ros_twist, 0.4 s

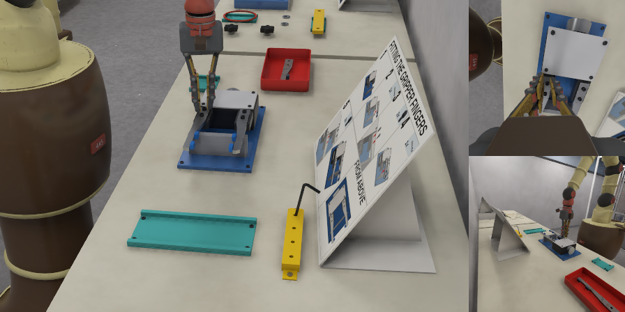R 448 76 90, 0 0 -100, 90 43 0, 14. Base. Camera 984 -1097 691, -32 80 -50, 93 36 -1

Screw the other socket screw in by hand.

twist: {linear: {x: -0.007, y: -0.007, z: 0.002}, angular: {x: 0.00, y: 0.00, z: 1.61}}
gripper: {position: 0.014}
cmd_vel: {linear: {x: 0.000, y: 0.000}, angular: {z: 0.000}}
